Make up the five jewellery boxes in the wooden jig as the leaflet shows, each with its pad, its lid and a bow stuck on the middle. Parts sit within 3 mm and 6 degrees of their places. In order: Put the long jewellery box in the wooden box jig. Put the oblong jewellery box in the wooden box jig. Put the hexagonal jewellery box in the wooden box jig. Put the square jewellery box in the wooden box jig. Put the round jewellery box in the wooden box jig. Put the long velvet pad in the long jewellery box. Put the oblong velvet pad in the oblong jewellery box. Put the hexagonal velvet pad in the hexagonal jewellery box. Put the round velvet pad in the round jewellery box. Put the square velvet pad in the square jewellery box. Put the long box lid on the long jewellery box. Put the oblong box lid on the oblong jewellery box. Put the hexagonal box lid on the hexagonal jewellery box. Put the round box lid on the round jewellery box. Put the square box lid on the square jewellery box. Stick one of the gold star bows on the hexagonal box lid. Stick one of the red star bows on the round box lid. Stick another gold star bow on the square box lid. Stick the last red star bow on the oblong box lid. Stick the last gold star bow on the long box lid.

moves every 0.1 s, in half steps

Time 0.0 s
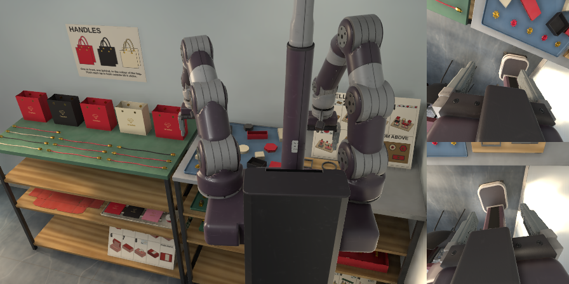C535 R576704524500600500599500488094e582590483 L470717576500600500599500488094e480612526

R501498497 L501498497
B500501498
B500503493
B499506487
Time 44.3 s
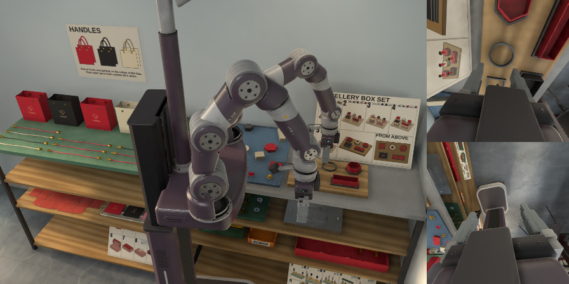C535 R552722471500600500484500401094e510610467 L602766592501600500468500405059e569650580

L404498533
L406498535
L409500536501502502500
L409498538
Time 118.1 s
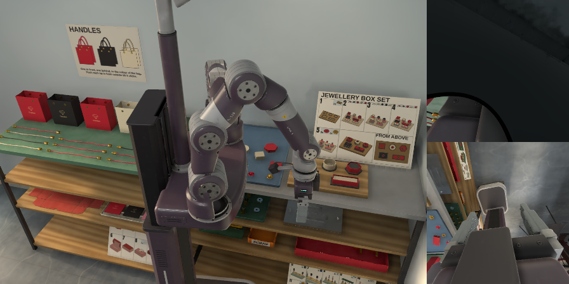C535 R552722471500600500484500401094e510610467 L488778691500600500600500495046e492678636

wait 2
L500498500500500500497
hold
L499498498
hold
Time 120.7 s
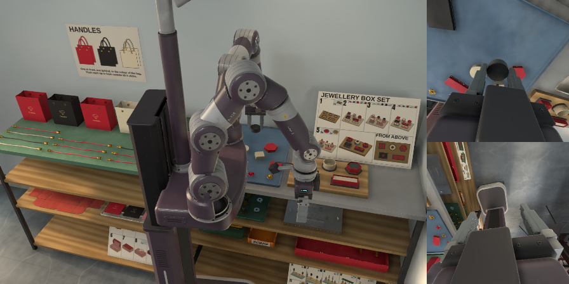C535 R552722471500600500484500401094e510610467 L537760646500600501599500484046e523640617

L571496433
L569498434497504499500
L569498434499506498500
L570498431500506500500
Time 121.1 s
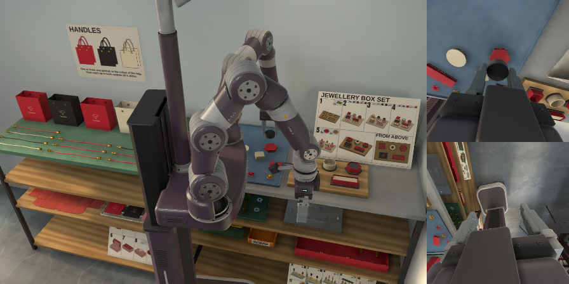C535 R552722471500600500484500401094e510610467 L552759631500600501598501481046e534639609

L570498431498506501500
L568498432
L570500431499504498500
L570502431499506498500
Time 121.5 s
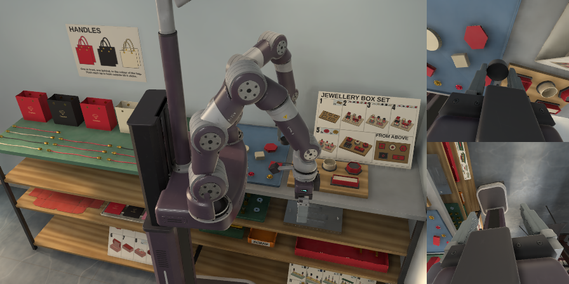C535 R552722471500600500484500401094e510610467 L568759617499600501597501477046e545638599

L571502435
L575498438499504498500
L578498441499506496500
L576500442497506499500
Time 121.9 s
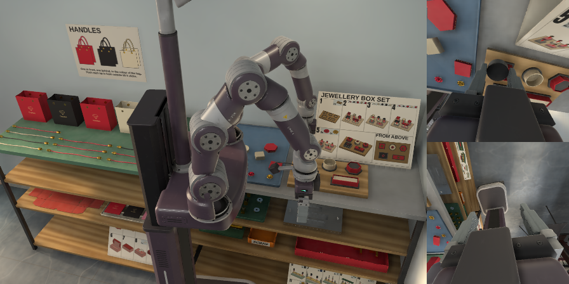C535 R552722471500600500484500401094e510610467 L584760604499600501597501474046e554641589

L576500444499504498500
L577498446499504498500
L576500448499506498500
L569504453
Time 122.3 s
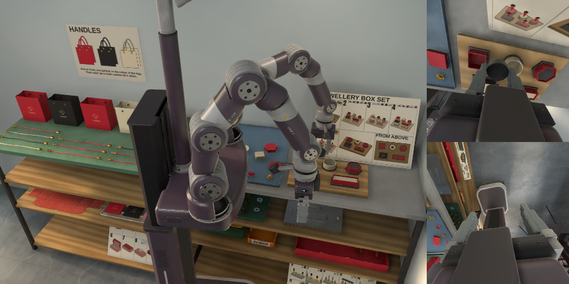C535 R552722471500600500484500401094e510610467 L601760593499600501596501471046e562645580

L557512463499504498500
L542522474
L524524484
L510520493
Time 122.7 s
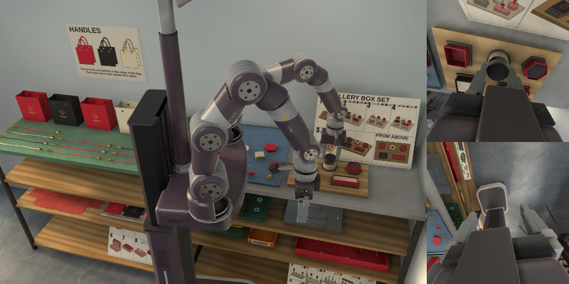C535 R552722471500600500484500401094e510610467 L609765588499600501595501470046e567652576

L501512497
hold
L498498501499500498500
hold
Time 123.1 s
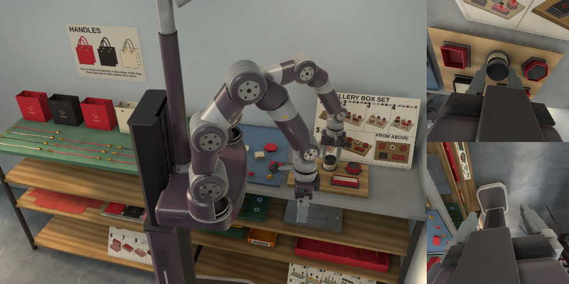C535 R552722471500600500484500401094e510610467 L609766588500600500595500469046e568654576

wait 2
L498498501
L498500501
L498504501
L498506501
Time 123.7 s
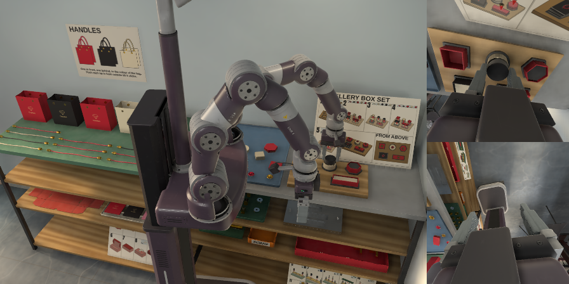C535 R552722471500600500484500401094e510610467 L609767588500600500595500469046e568654577

L498506501
hold
hold
hold
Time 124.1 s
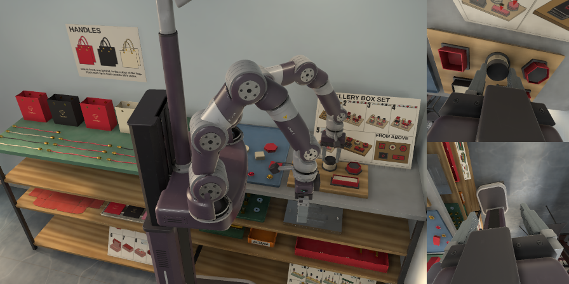C535 R552722471500600500484500401094e510610467 L609768588500600500595500470046e568655577

hold
L496498499
hold
L496498499
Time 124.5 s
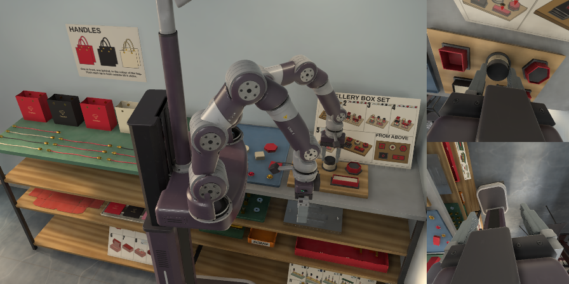C535 R552722471500600500484500401094e510610467 L609768589500600500595500469046e568655577

hold
hold
hold
L499500498
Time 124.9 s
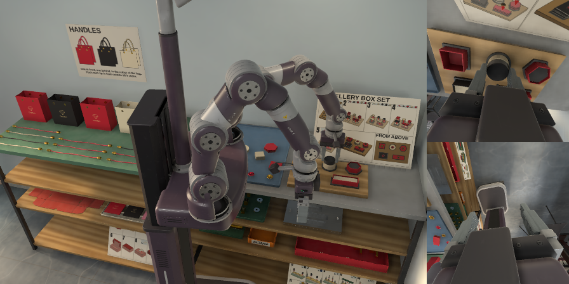C535 R552722471500600500484500401094e510610467 L609768589500600500595500469046e568655577

L499504498
L497508499
L497508499
hold
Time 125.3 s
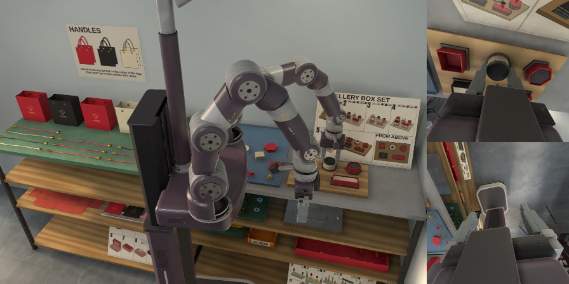C535 R552722471500600500484500401094e510610467 L609770588500600500595500469046e569656577

hold
hold
L497498499500500500508
hold
hold
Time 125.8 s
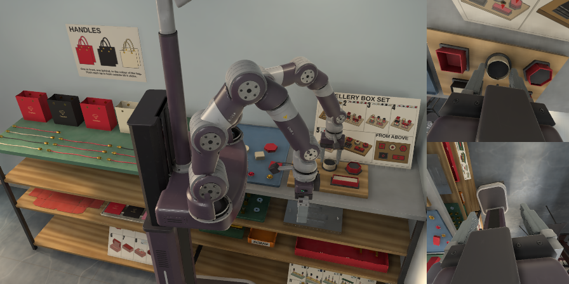C535 R552722471500600500484500401094e510610467 L609770588500600500595500469054e569656577

hold
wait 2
L499490498
L497482499
L492474501
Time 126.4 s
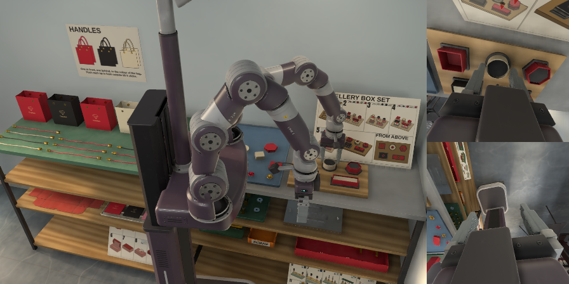C535 R552722471500600500484500401094e510610467 L609768588500600500595500469054e568655577

L485468505500498500500
L463474514500494500500
L440486523500492500500
L425492528500490500500
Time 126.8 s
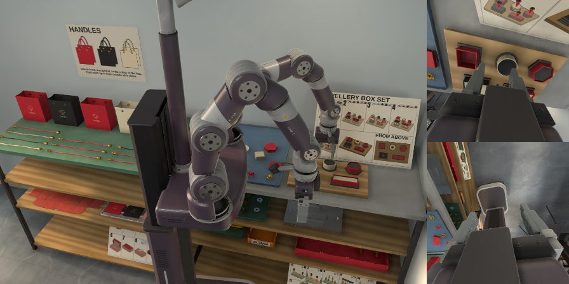C535 R552722471500600500484500401094e510610467 L601763592501600500596500473054e564648579

Re503500501 L417496531500488500500e474468529
L414498532501488502500
L414500534501488502500
L414500534501488502500
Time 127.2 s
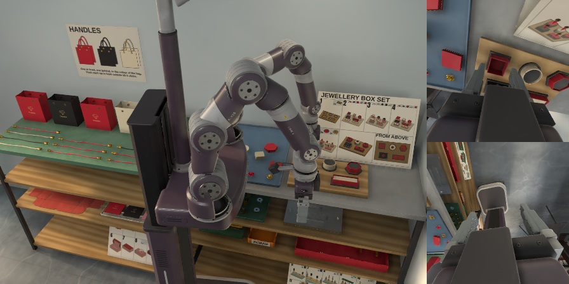C535 R552722471500600500484500401094e511610467 L583763599501600500598499482054e557642586

L416500533501488502500
L412498535500488500500
L410498533500488500500
L410498533501486502500
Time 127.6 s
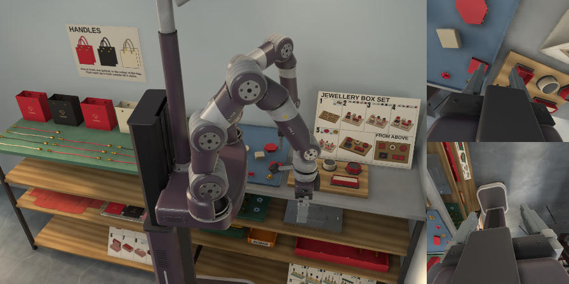C535 R552722471500600500484500401094e511610467 L564763606501600500600499491054e548639595

L412498533501486502500
L414498532501488502500
L418502533501488502500
L427512528501490502500
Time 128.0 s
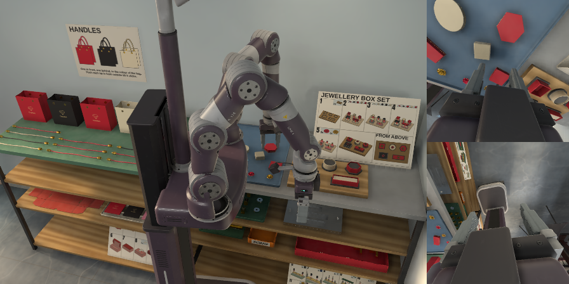C535 R552722471500600500484500401094e511610467 L546764614500600500600500501054e537638604

L438522522500492500500
L463532514
L487538506500498500500
L499528503
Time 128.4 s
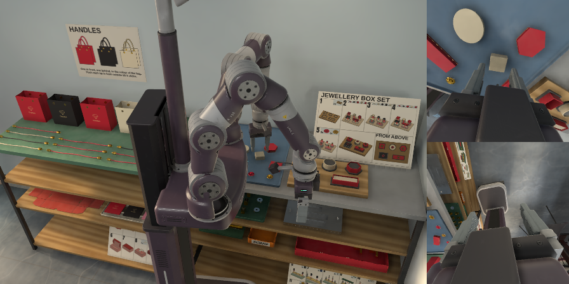C535 R552722471500600500484500401094e511610467 L537771617500600500600500505054e533644611

L498516501
Re500502500 Le505506509
hold
hold
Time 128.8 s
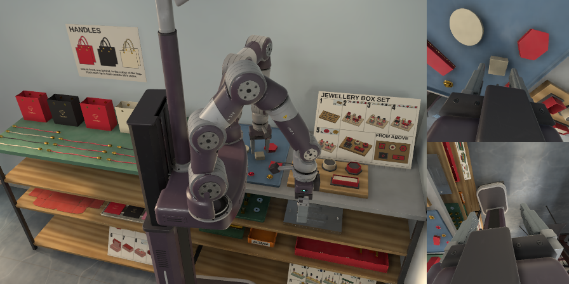C535 R552722471500600500484500401094e510610467 L537773617500600500600500505054e534646613

hold
L499504498
L499508498
L499512498
